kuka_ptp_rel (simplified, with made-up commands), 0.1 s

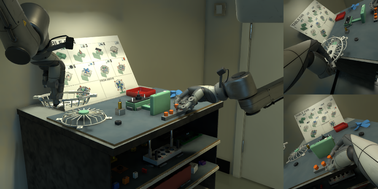R joints 4 41 -63 103 -59 -30 164, 454 -64 38, 31 81 -51, 94 -35 2, 0, tips 18 41 122, 18 66 124, 7 47 72, -11 45 63. L joints 71 84 -120 112 -11 -5 91, 521 345 132, 0 0 -100, -77 64 0, 7, tips 16 -34 134, 17 -66 136, 7 -48 67, -11 -47 60. Torso joints 834. Camera -245 675 346, 75 -62 -25, -64 -77 -2

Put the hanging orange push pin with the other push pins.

R: PTP_REL {A1 -0.06, A2 -0.07, A3 0.08, A4 -0.18, A5 -0.19, A6 0.14, A7 0.16}
L: GRIP(0.0)
